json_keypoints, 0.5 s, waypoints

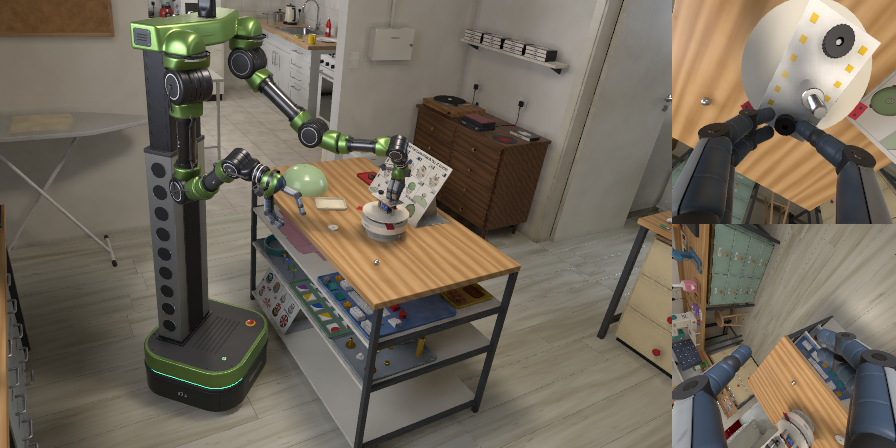R 505 -362 325, 62 -12 -78, -78 -1 -62, 72, tips 0 -45 145, 12 44 147, -12 44 147. L 736 235 186, -2 -8 -100, 25 97 -9, 22, tips 0 21 144, 12 -18 146, -12 -18 146. Base. Camera 1010 -1755 1093, -22 86 -47, 95 29 9
{"right": {"points": [430.7, -347.4, 418.0, 541.0, -361.4, 353.5, 468.9, -361.9, 296.1], "thumb": [0.0, -45.0, 145.1], "index": [11.5, 44.1, 146.6], "middle": [-11.5, 44.4, 146.8]}, "left": {"points": [738.5, 244.6, 305.9, 741.3, 255.0, 184.5, 730.9, 214.2, 188.2], "thumb": [0.0, 21.4, 144.0], "index": [11.5, -17.8, 146.1], "middle": [-11.5, -18.0, 146.1]}, "base": [0.0, 0.0, 0.000]}

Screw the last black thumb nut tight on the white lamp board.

{"right": {"points": [430.5, -347.1, 418.2, 541.1, -361.2, 353.9, 468.5, -361.7, 296.2], "thumb": [0.0, -45.0, 145.2], "index": [11.5, 44.2, 146.5], "middle": [-11.5, 44.8, 146.8]}, "left": {"points": [733.9, 244.0, 307.4, 729.5, 257.1, 186.2, 743.9, 215.7, 189.2], "thumb": [0.0, 20.9, 144.2], "index": [11.5, -20.4, 146.1], "middle": [-11.5, -20.5, 146.1]}, "base": [0.1, 0.1, 0.000]}
